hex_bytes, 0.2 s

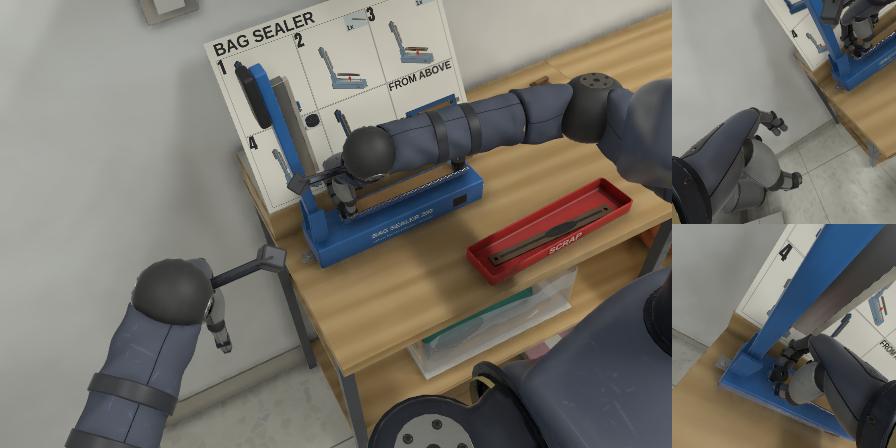R -74 721 683, 0 100 0, -37 0 93, 25, tips 14 28 124, 24 69 125, 6 68 125, -10 40 63, -21 39 57. L -237 627 411, 0 100 0, 41 0 -91, 70, tips 15 -5 124, 24 -89 125, 7 -89 125, -10 -40 66, -21 -39 60. Base. Camera 810, -9 74 66, 99 12 0

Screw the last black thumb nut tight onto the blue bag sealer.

7F88028008167EE2E5C917FB80F7F57FE7CD8028027DB802800800800800800800800800800800800800464800800800800800800800800800800800800800800800800800800
